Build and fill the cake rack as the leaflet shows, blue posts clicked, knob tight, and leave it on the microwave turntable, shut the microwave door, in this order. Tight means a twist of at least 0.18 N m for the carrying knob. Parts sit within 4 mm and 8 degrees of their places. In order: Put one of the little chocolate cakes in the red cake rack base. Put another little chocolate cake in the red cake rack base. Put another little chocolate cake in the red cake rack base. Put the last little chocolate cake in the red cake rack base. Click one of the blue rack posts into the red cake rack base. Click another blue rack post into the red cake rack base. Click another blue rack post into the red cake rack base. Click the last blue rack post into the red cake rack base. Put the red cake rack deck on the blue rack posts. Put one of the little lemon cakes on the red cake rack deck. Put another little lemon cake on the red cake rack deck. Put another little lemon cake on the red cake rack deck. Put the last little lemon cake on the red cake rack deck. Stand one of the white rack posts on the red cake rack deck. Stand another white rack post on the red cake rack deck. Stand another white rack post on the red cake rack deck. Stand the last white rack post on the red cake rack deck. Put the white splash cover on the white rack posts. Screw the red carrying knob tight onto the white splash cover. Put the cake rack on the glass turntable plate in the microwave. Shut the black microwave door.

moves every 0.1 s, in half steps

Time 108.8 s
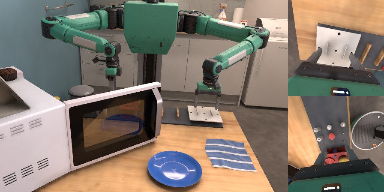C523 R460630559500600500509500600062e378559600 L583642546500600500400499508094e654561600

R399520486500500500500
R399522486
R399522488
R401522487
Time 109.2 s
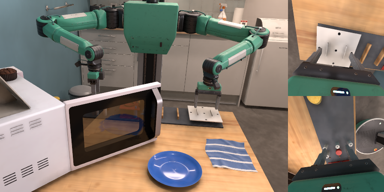C523 R439635556500600500509500600062e367559613 L583642546500600500400500508094e654560600

R401520486
R399520486
R399520486e477496539
R401520486
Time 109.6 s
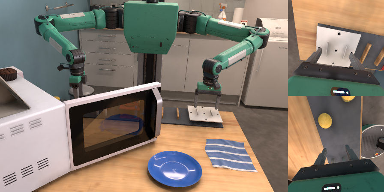C523 R417640553500600500509500600062e361559623 L582642546500600500400500508094e654561600

R405518485
R412518489
R432514492500500500500
R456508496
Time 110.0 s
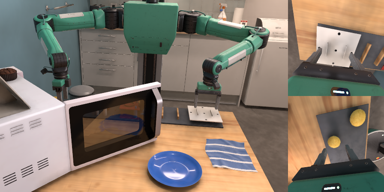C523 R399644551501600500509500600062e358560630 L582642546500600500400500508094e654561600

R480502497
R494500500
hold
hold
hold
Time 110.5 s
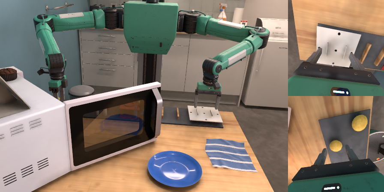C523 R396645550500600500509500600062e357560630 L582642546500600500400500508094e654561600

hold
hold
R504498502
hold
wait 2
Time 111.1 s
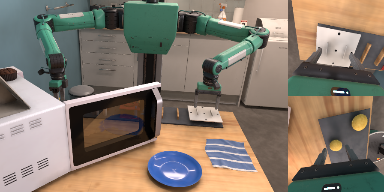C523 R396645550500600500509500600062e358560630 L582642546500600500400500508094e654561600

R500506502
R500516502
R502526500
R502532500
